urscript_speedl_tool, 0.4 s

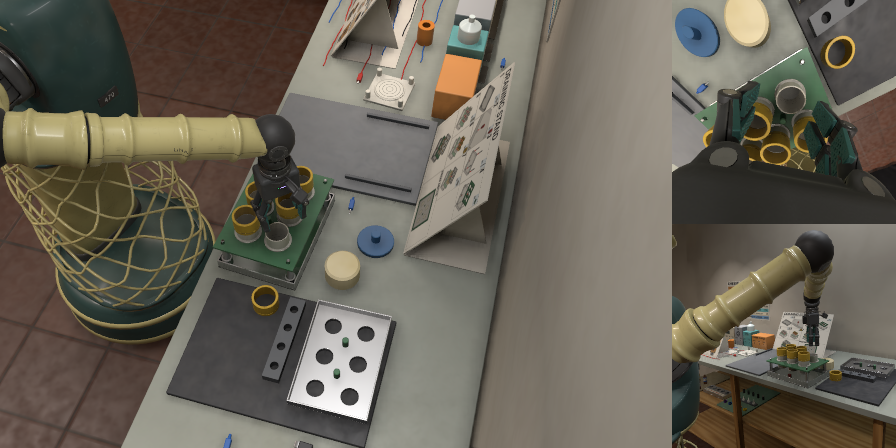R -123 1167 858, 0 100 0, -91 0 -42, 70. Camera 1354, -1 82 58, 100 1 0

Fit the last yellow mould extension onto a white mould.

speedl(in_tool([0.159, 0.129, 0.080, 0.00, 0.00, 0.00]), a=5)
rq_move(96)
